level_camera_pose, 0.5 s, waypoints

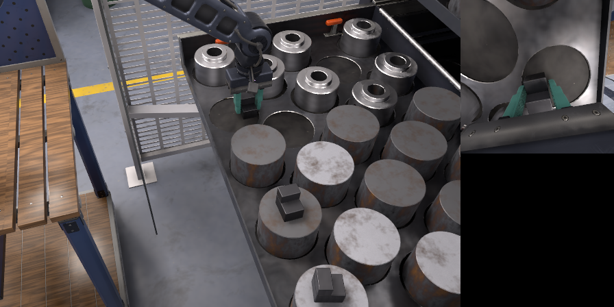R 49 782 856, 0 100 0, -96 0 -29, 46. Camera 801, 0 75 66, 100 0 0
R512696464500600500404500471046

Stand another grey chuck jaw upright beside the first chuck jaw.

R513670459500600500404500471086
